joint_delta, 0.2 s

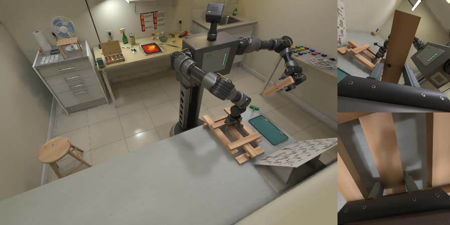R joints 94 -7 -128 93 -51 2 9, 455 -5 51, 0 0 -100, 0 -100 0, 48. L joints 79 81 -111 98 11 73 -81, 420 364 298, 0 -100 0, -87 0 49, 47. Torso joints 787. Base. Camera 921 -689 975, -64 26 -73, 40 92 -2

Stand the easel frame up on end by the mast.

R502501501505499499503490 L500501500501500500500490 B500500500
